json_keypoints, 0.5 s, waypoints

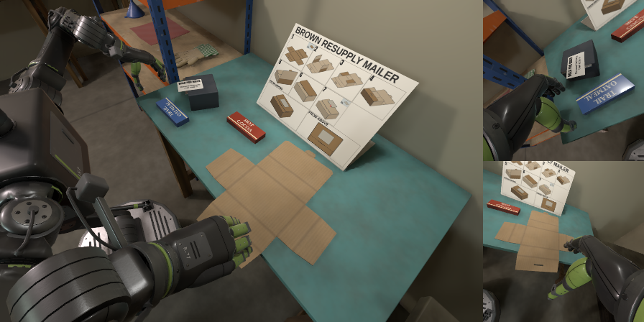R 342 -413 200, 5 24 -97, 100 -2 5, 96, tips 15 -12 123, 21 106 124, 4 106 125, -13 107 122, -28 104 102. L 369 233 99, 4 -4 -100, -97 -25 -3, 72, tips 15 -3 124, 21 -90 126, 4 -90 125, -12 -91 122, -28 -92 108. Base. Camera 333 -541 591, 28 52 -80, 90 -44 3
{"right": {"points": [336.0, -441.6, 316.4, 284.0, -411.2, 197.5, 399.9, -413.9, 202.7], "thumb": [14.9, -12.0, 123.1], "index": [21.1, 105.6, 124.2], "middle": [3.9, 106.2, 125.3], "ring": [-12.6, 106.7, 121.6], "little": [-28.2, 104.4, 102.2]}, "left": {"points": [363.8, 237.9, 218.8, 324.8, 221.6, 97.5, 413.6, 244.1, 100.5], "thumb": [15.1, -3.5, 124.2], "index": [21.0, -90.1, 125.7], "middle": [4.1, -90.3, 125.4], "ring": [-12.4, -90.9, 121.6], "little": [-27.7, -92.3, 108.1]}, "base": [0.0, 0.0, 0.000]}

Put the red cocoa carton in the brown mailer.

{"right": {"points": [432.0, -439.5, 262.2, 375.5, -385.1, 154.5, 491.5, -383.6, 156.9]}, "left": {"points": [364.6, 237.5, 218.3, 325.6, 221.2, 97.0, 414.1, 243.7, 100.0], "thumb": [15.2, -2.8, 124.2], "index": [21.0, -90.5, 125.1], "middle": [4.0, -90.9, 125.4], "ring": [-12.5, -91.4, 121.7], "little": [-27.3, -92.9, 107.8]}}
